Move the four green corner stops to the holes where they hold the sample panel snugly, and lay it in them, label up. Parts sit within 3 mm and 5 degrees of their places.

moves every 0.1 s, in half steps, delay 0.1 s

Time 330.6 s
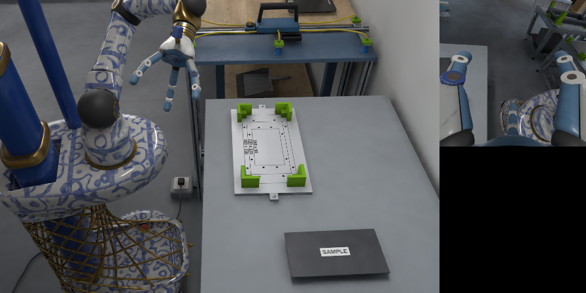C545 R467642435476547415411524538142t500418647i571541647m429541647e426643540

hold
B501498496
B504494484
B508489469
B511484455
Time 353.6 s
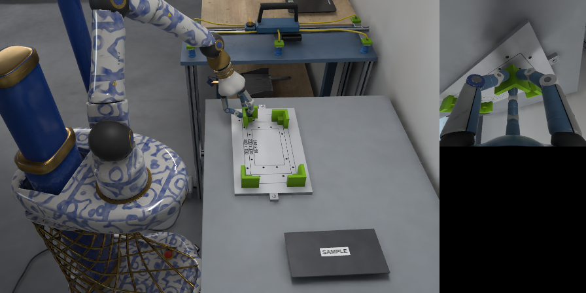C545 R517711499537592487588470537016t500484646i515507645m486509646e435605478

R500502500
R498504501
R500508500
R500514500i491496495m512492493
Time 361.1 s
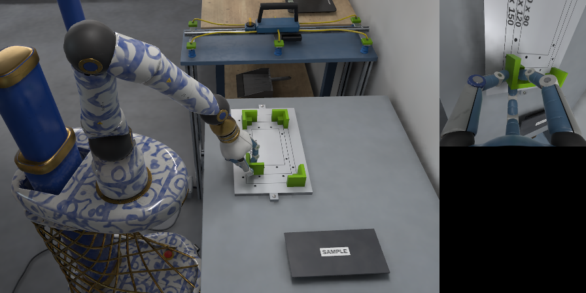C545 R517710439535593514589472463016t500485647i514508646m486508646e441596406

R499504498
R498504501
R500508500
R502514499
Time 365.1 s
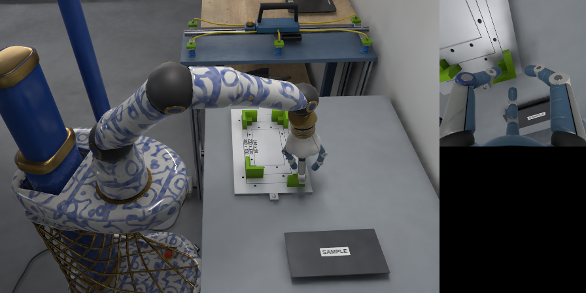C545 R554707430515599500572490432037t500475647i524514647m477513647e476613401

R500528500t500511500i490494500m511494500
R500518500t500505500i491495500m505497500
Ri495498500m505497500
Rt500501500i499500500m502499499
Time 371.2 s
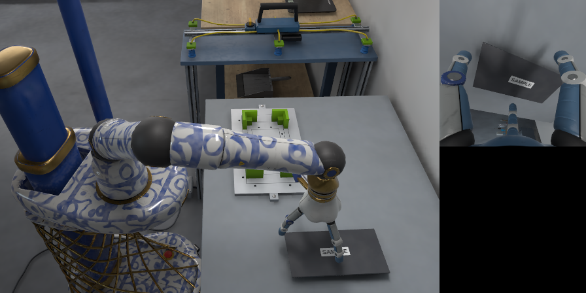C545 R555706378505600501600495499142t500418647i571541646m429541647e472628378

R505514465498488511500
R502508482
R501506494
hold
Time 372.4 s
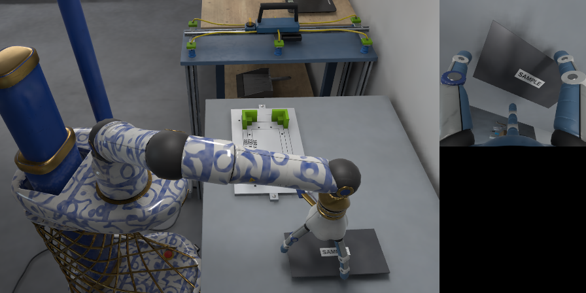C545 R555709373500600500600500504142t500418647i571541646m429541647e475633377

R500528503500500497500e499512488
R500528500
R500526500
R500520500
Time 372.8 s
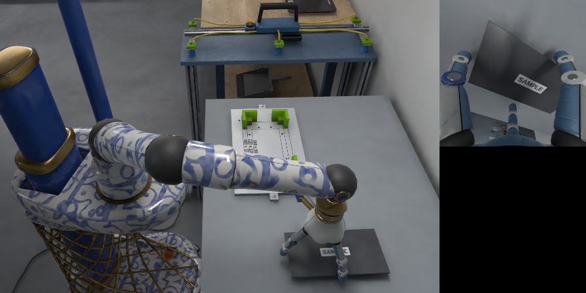C545 R555715373501600501600499504142t500418647i571541646m429541647e475635375

R500512500
R500506500
hold
hold
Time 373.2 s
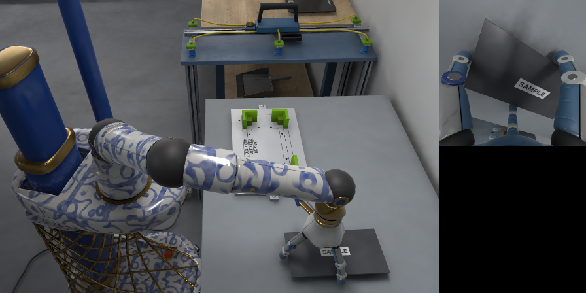C545 R555717374501600501600499504142t500418647i571541646m429541647e476635375

hold
R500500500
Rt500503500i497498500m502499500
Rt500508500i492496500m507496500
Rt500508500i495497501m505497501
Rt500505502i493496503m507496503
Rt500510504i484491505m515491505
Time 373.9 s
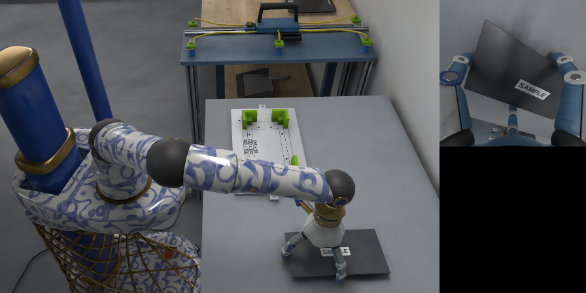C545 R555717374501600501600499504138t500424647i567539647m433539647e476636375

Rt500517504i473485505m526485505
R500498500
R500486500t500517503m525488504
R501470504i474490504m526491504
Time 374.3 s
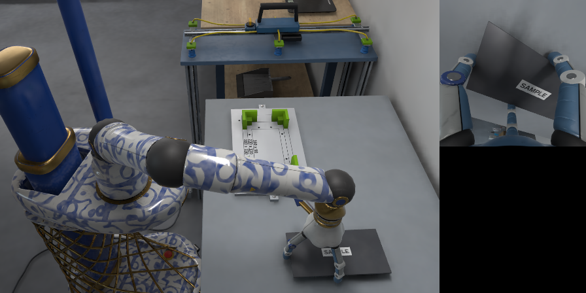C545 R555716373501600501600499504128t500430649i565534648m435534648e475635375

R497444517t500511502m527492504
R493428529499502498500i473491504
R490434551500514500500i473492504m527492504e486460522
R486452571500524500500t500510502i472492504m527492504
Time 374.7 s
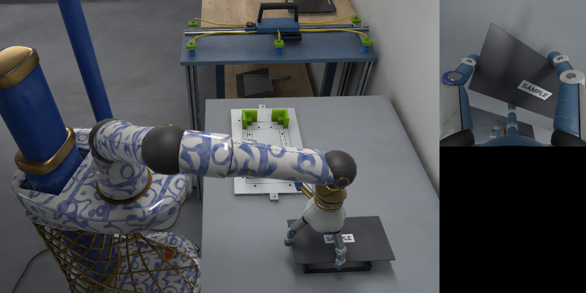C545 R554704380501600500600499500128t500431650i565535648m435535648e473628379

R484474582500532500500
R482488583500536500500i471492504m528492504
R483496580502536499500m529492504
R483498580502536499500
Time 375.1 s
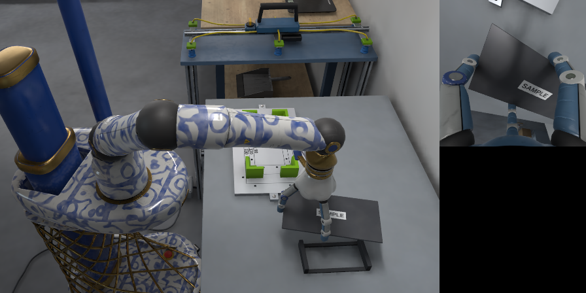C545 R551700397501600499597499475129t500431650i565536649m435536648e472619387

R482498583503536500500t500508501i471492503m530493503e499476530
R482498583501536502500e502480530
R483498580500536500500i471493503
R484498582502536499500t500507501i472494503m528494503
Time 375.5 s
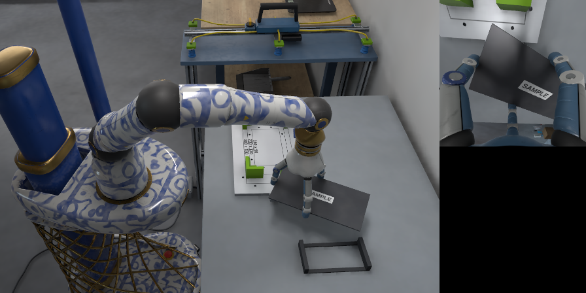C545 R547700414501600499587499451128t500431650i565536648m435536648e472614394

R482498583502536499500
R484498582502536499500i471494503
R484498582500536500500t500506501i470494504m529493504
R484498582500536500500e506488540
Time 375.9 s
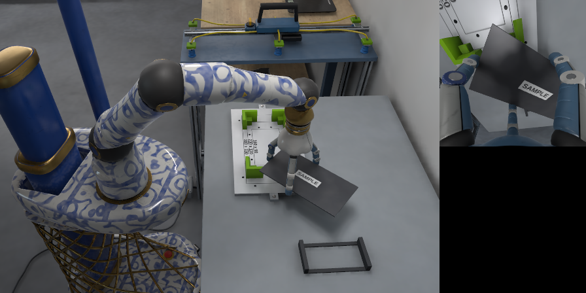C545 R543701434500600499568499427129t500432650i565537648m435537648e473610404

R482496583500536500500t500505501i471494504m529494504e505490538
R483496580502536499500i470494504
R483498580502536499500m530494504
R484498582500536500500t500504501
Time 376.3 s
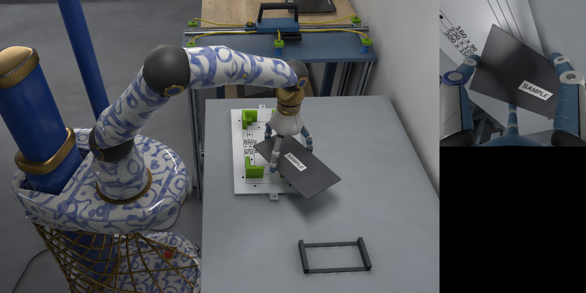C545 R540701451500600500546500411129t500432650i565537648m435537648e474608412

R482498583500536500500
R482498583500536500500m530495504
R483498580500536500500i470495503
R484498582502536499500t500503500i469495503e513502540
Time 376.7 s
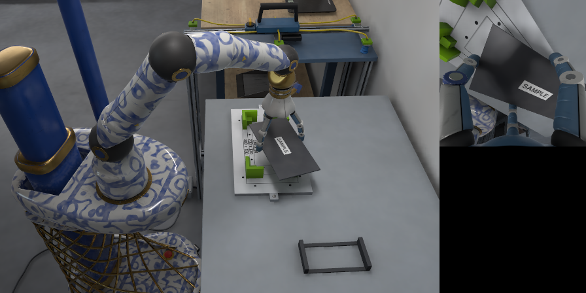C545 R536700469499600500521500402129t500432650i565537648m435538648e476607422

R485502579502534499500
R484508572500532500500m531495503
R490520549500522500500i470495503
R494528523499510498500t500502501
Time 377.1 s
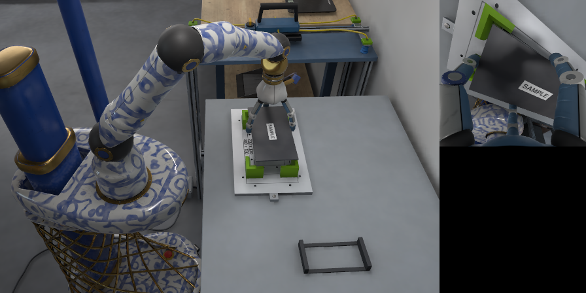C545 R534703481499600500502500400129t500432649i565538648m435538648e479609430

R499522506
R498510501
R500502500
Ri469495503
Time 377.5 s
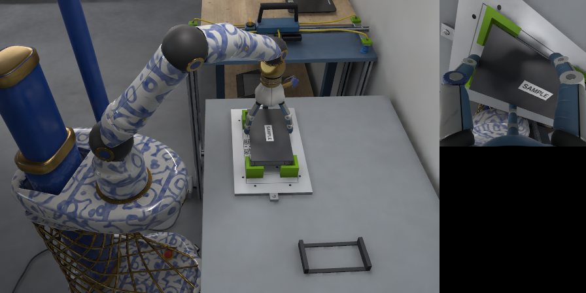C545 R534706482500600500501500400130t500431650i565538648m435538648e480609431

R500498500500500500500
R499498498
hold
hold
hold
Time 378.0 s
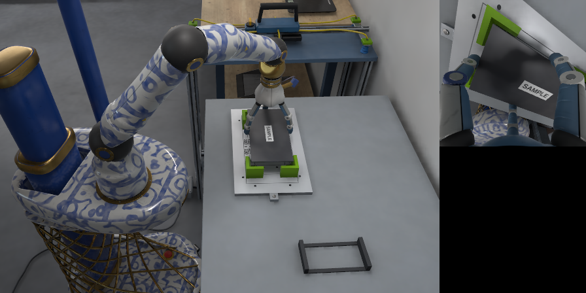C545 R534706482500600500501500400130t500431650i565538648m435538648e480609431

R498506501497498500500
R498514501494498499500
R500520503
R498522501
R499522498
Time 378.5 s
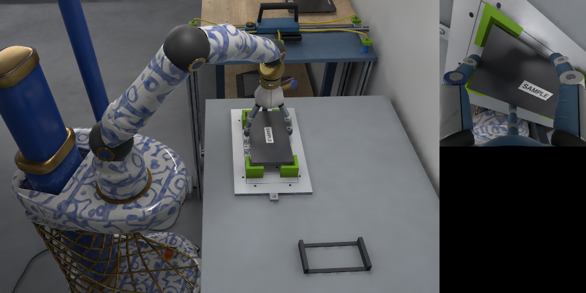C545 R534710482500600498502498400130t500431650i565538648m435538648e482611432

R500520500
R500516500
R500512500t500502500
hold
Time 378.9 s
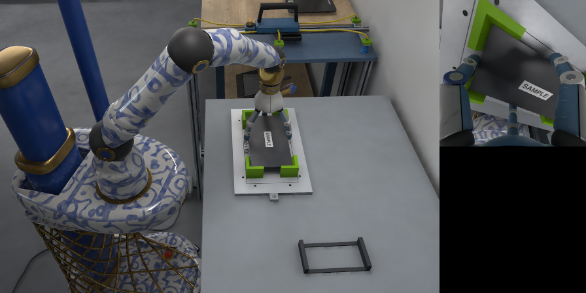C545 R534714482500600498502498400130t500431650i565538648m435538648e483612433

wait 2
Rt500498500i504502499m496502499
Rt500501501i505503499m495503499
Rt500504502
Rt500500501i505503498m495503498
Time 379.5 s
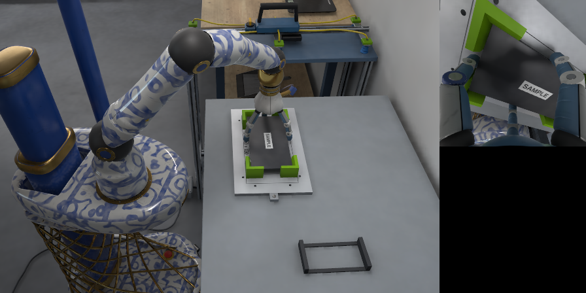C545 R534714482500600498502498400137t500432651i570540647m430540647e483612433

R499500498t500497500i504503499m496503499
Rt500494499i504502499m496502499
Rt500492498i503502499m497502499
Rt500489496i502501499m498501499
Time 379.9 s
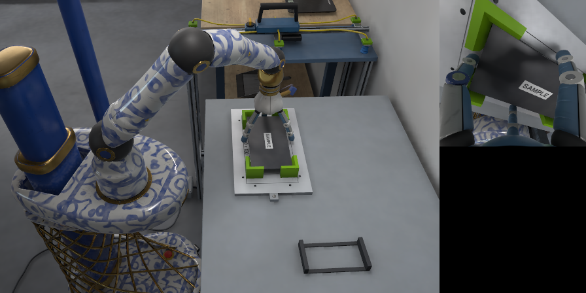C545 R534714482500600498502498400142t500426650i574543646m426543646e483612433

Rt500487495i502501498m498501498
R500500500m498501498
Rt500494497
Rt500497498m499500499
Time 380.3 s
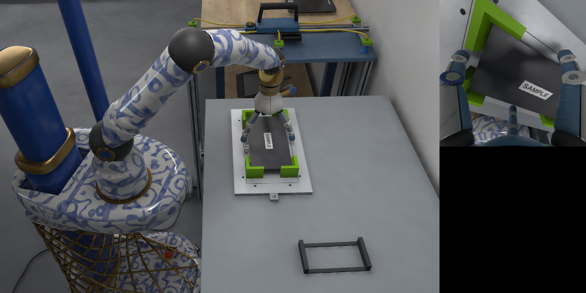C545 R534714482500600498502498400142t500413645i575544644m424544644e483612433

R500496500
R500476500e494494492
R497452500502500499500e481484487
R487426495504500492500
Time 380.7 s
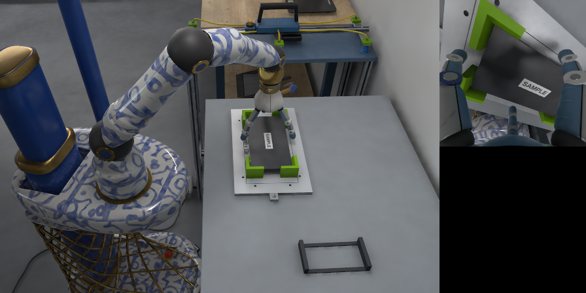C545 R533709482501600498502498400142t500412644i576544644m424544644e482610432

R475412488510500483500
R463412482513500474500
R456426479515500470500
R453434479516500467500
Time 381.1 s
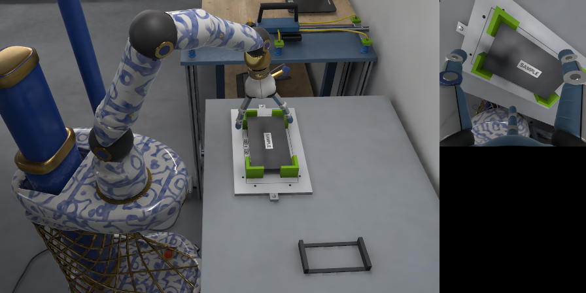C545 R527692479518598507502507400142t500412644i576544644m424544644e458596429

R456442479515500470500
R466456482511500478500
R479470488509500484500
R491484494504500492500
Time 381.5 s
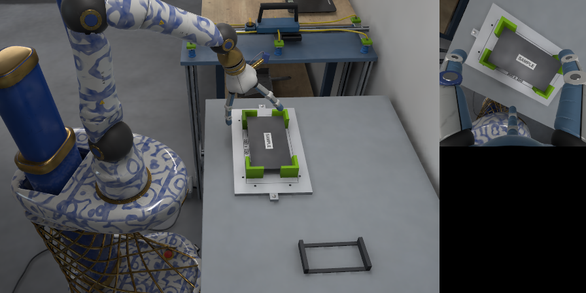C545 R520683476536592515504515401142t500412644i576544644m424544644e428591440

hold
hold
hold
hold
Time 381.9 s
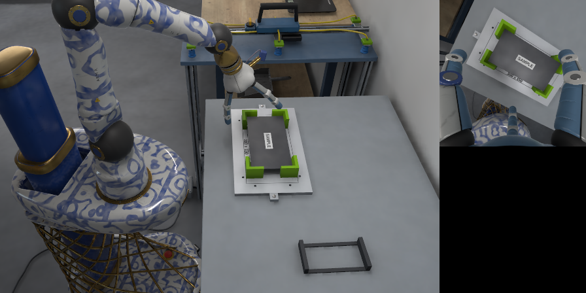C545 R520682476537592516504515401142t500412644i576544644m424544644e426591441

hold
hold
hold
hold
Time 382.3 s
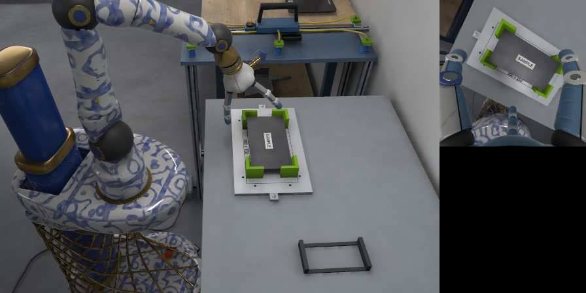C545 R520682476537592516504515401142t500412644i576544644m424544644e427591441

hold
hold
hold
hold
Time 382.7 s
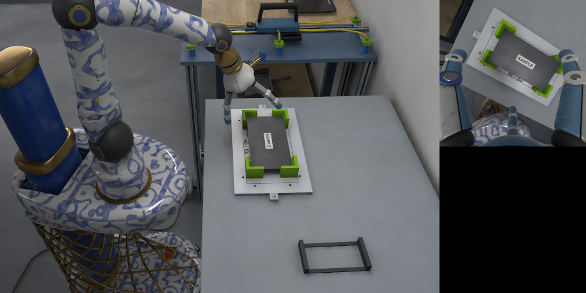C545 R520682476537592516504515401142t500412644i576544644m424544644e427591441

done
